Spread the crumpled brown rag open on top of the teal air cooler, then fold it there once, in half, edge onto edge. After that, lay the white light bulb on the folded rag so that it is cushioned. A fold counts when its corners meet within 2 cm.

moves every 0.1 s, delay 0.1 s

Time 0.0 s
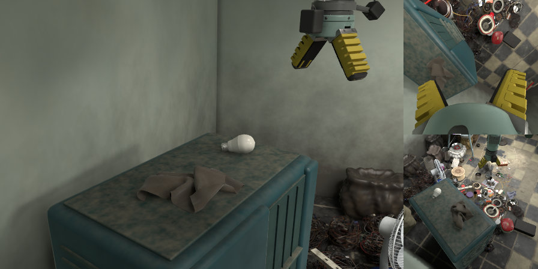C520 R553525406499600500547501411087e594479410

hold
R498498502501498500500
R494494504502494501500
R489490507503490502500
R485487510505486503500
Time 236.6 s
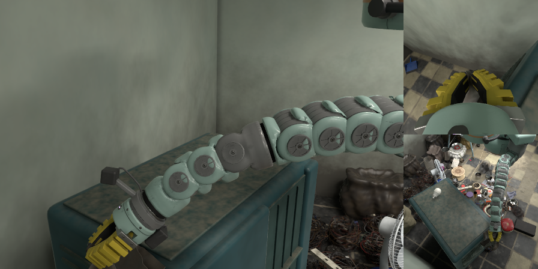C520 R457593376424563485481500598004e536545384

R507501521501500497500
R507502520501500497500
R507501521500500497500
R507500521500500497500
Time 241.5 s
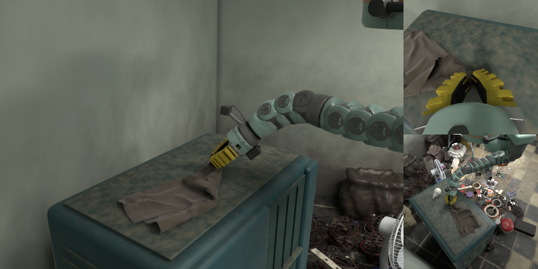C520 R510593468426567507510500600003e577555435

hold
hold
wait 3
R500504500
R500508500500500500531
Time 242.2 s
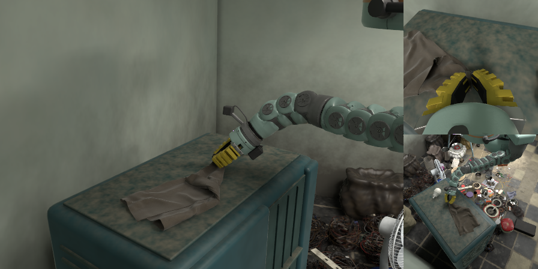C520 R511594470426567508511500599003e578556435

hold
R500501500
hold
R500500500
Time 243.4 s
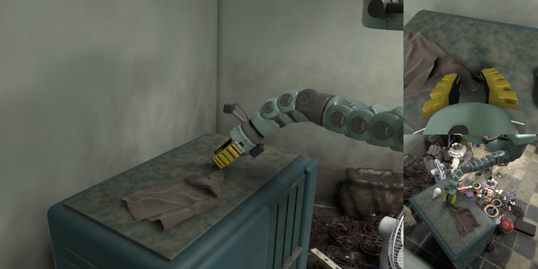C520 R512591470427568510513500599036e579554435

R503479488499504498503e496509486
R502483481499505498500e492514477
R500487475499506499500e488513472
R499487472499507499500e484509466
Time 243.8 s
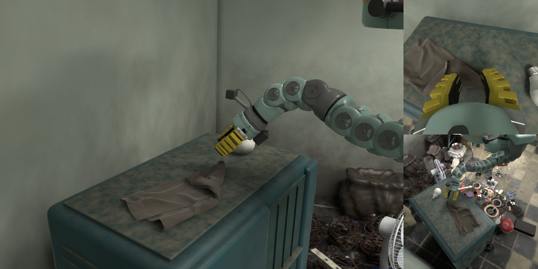C520 R514581464430570513518500598040e578556429

R499485469500508498500e479502460
R498484467500508498503e475499455
R498487469499508498500e475498458
R499491473499507498500e477499467
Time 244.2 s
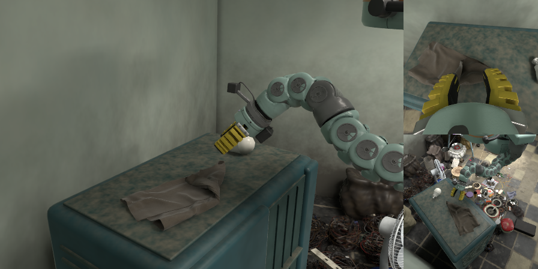C520 R513573450432570522531500595045e567558407

R500494482499504498500e486499479
R499498492e494500493
hold
R499501499500500499500
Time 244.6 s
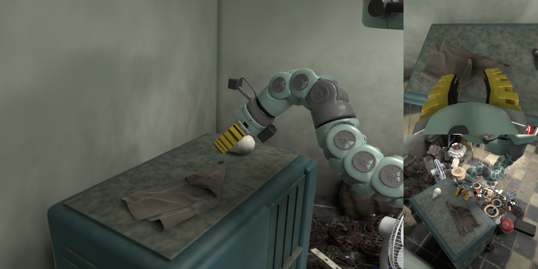C520 R513571444435571525536501593045e564558402

hold
R500500500
R496504502
R488510503500502499500
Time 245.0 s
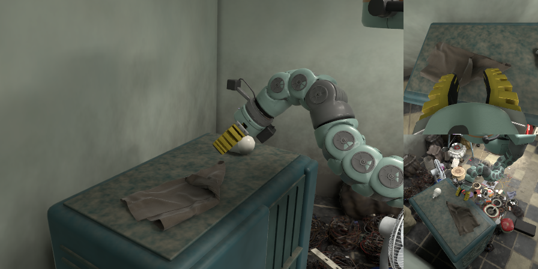C520 R513571443435572525536500593045e563558402

R479517505499503497500
R471523507499504497500e493505515
R470526508499504497500e489508515
R472525507499504498500e489503514
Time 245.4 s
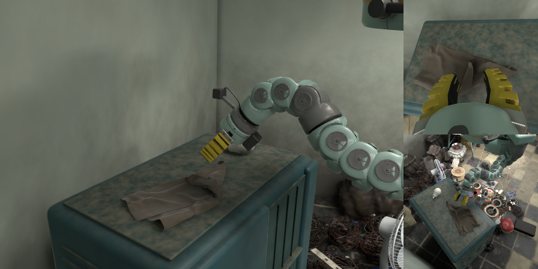C520 R505579446439575526540500592045e562560406

R479520506500503499500
R488517503500502499500
R493514502
R496515502499500499500
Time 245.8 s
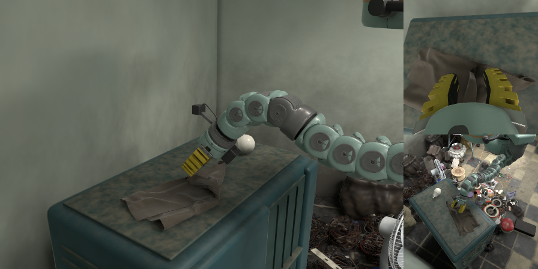C520 R496588449443577528544500590045e558560412

R496515502
R496514502500500499500
R498511501
R499504501
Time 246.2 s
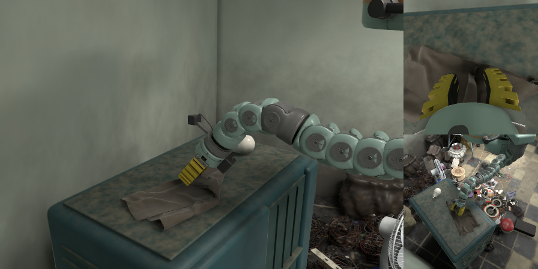C520 R494595450445579527544500590045e557560414

hold
R500501499500500500495
hold
hold
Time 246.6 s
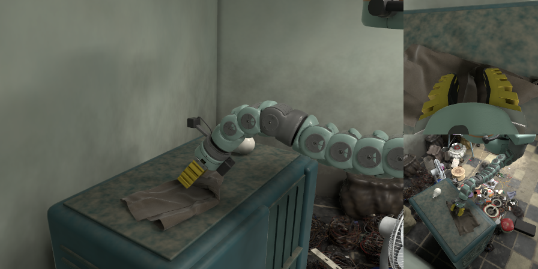C520 R494596450445579528544500590045e557560414

hold
hold
hold
R500500500500500500493
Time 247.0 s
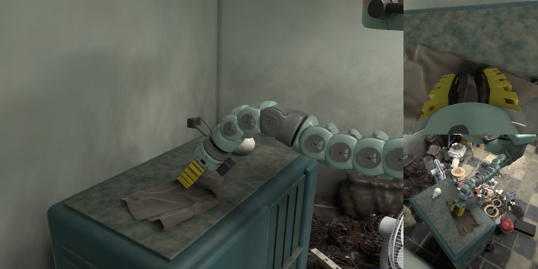C520 R494596450445579528544500590041e557561413

R499500499
R499500499500500500490
hold
R500500499500500500489e498503498
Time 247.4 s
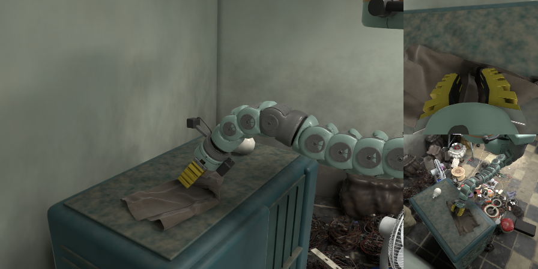C520 R493596450445579528544500590032e557560413

R499500499e498502498
R499500499500500500490e498501500
R499499500e498501499
hold
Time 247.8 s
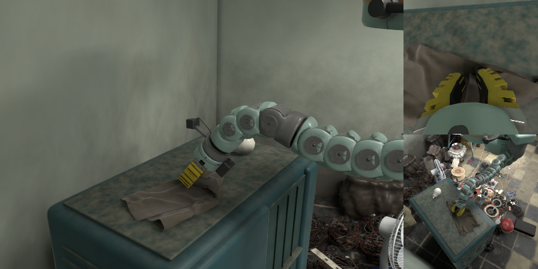C520 R493596449445579527544500590019e557561413

R499499499
R500500500500500500492
hold
R499500499
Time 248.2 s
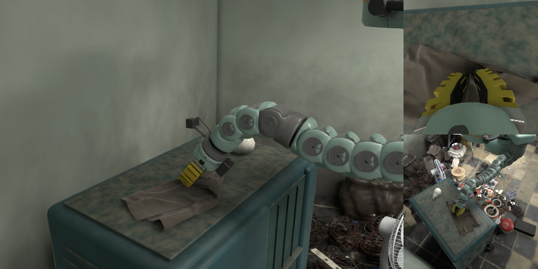C520 R493596449445579527544500590013e556561412

hold
hold
R500500500500500500496
hold
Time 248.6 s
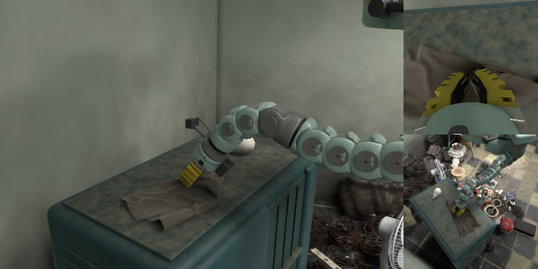C520 R493596449445579527544500590010e556561412

R500500500500500500494
hold
hold
R500500499
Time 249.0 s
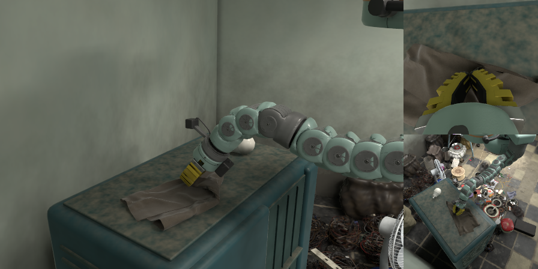C520 R493596449445579527544500590001e556561412

hold
hold
hold
R498499503501500502500
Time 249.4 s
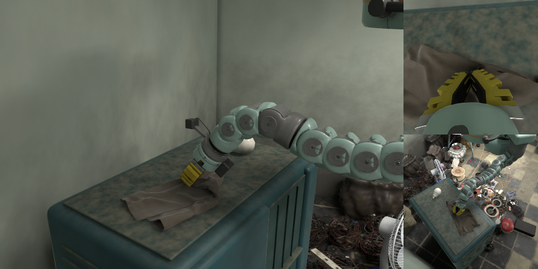C520 R493596448445579527544500590000e556562412

R494498506502500504500
R492498509502500506500
R492497509503500506500
R492498510503500506500
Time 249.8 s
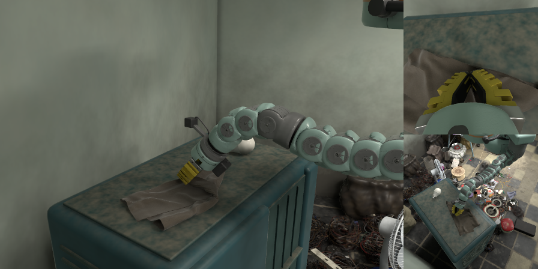C520 R490595451440574530544500590000e556561414

R491499509503500507500
R492496509503500507500
R494496508503500506500
R500491507502501504500
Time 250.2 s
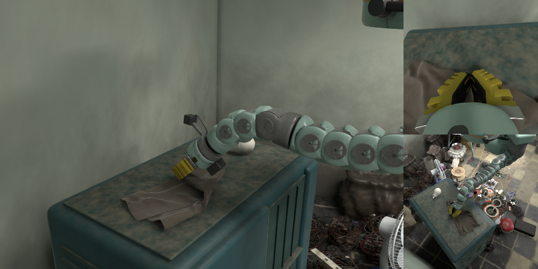C520 R487594455434568532544500590000e556560416

R507485505501502502500
R512482503500502500500
R514482502499502499500
R514482502499502498500
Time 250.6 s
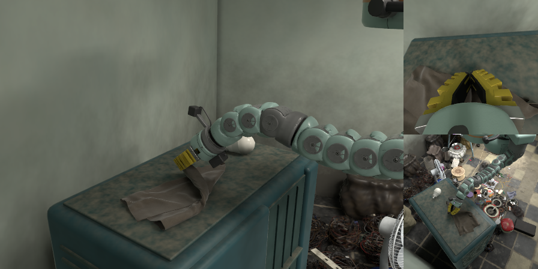C520 R489588457432565535546500589000e558562415

R512483501499502498500
R508489500
R503496500500501499500
hold
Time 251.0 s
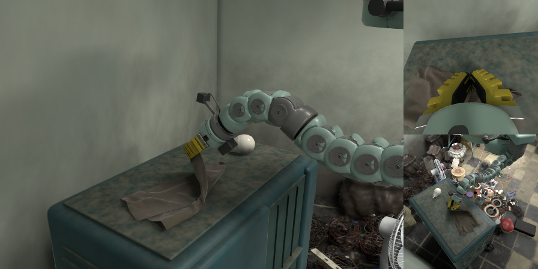C520 R494581458434566536549500587000e559561414

R500501500
hold
hold
hold
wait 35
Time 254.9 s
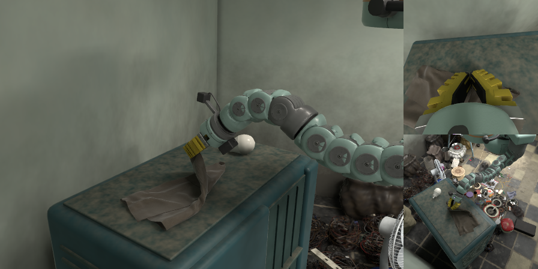C520 R494581458435567536549500587000e559561414

hold
hold
hold
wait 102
R505494500498501502500
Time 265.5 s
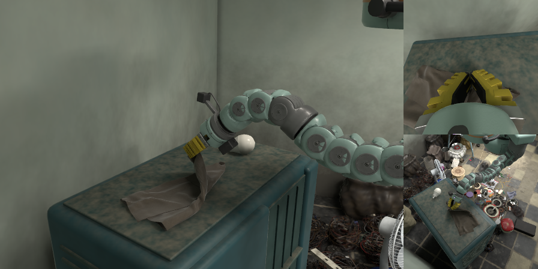C520 R494581458435567536549500587000e559561414

R511489500496502505500
R514486500494503506500
R515484500493503507500
R516485500493502506500
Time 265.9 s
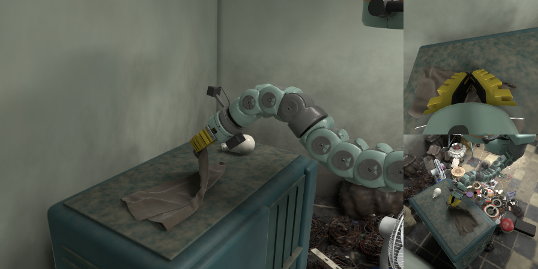C520 R499577457432565534551509585000e562562414

R517487500493502506500
R518490498492503505500e513495497
R520491497492503505500e512495494
R524490495491503505500e512497493
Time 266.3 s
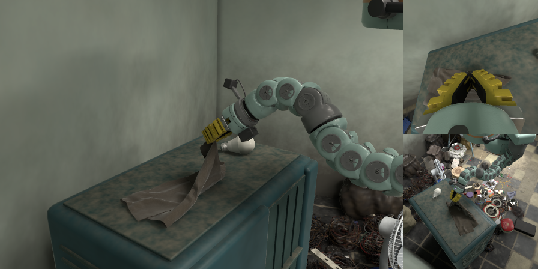C520 R508571456427562530553524581000e568562413

R525493496491503504500e511500495
R521496496492502503500
R518497496493502502500
R510498498
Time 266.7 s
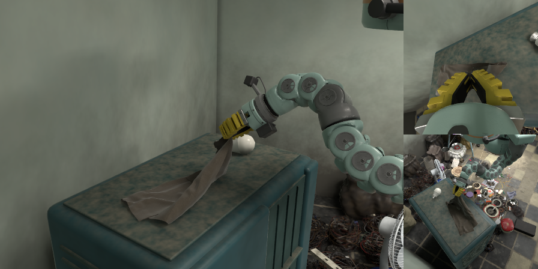C520 R517569454425561526555535576000e571562412

R503501500498500500500
hold
hold
hold
